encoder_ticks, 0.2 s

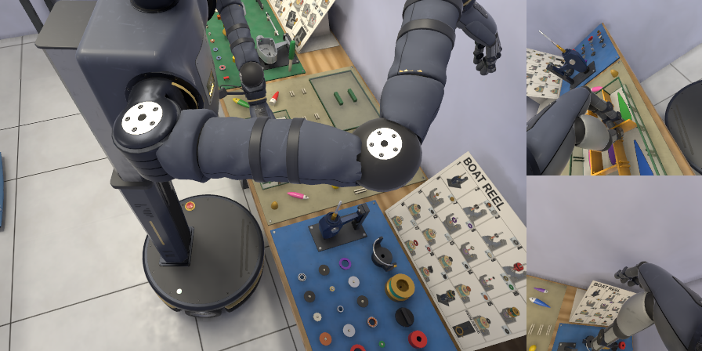R joints 101 16 -73 85 -115 97 -115, 593 -9 1304, 0 0 -100, 100 0 0, 96, tips 15 -12 123, 21 106 124, 4 106 125, -13 107 122, -28 104 102. L joints 9 63 -72 125 25 -27 2, 233 138 830, 2 -6 -100, -36 93 -6, 0, tips 15 -40 124, 24 -52 126, 5 -54 124, -10 -42 56, -22 -42 50. Torso joints 818. Base. Camera 225 -563 1764, 2 53 -85, 100 1 3
3202,2225,1216,3020,734,3149,736,96,15,-12,123,21,106,124,4,106,125,-13,107,122,-28,104,102,2147,2767,1228,3474,2335,1746,2075,0,15,-40,124,24,-52,126,5,-54,124,-10,-42,56,-22,-42,50,818,0,0,2048

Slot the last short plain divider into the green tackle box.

3202,2225,1216,3020,734,3149,735,96,15,-12,123,21,106,124,4,106,125,-13,107,122,-28,104,102,2154,2769,1224,3472,2346,1748,2070,0,17,-53,119,22,-44,123,6,-48,122,-10,-43,56,-21,-42,50,818,0,0,2048
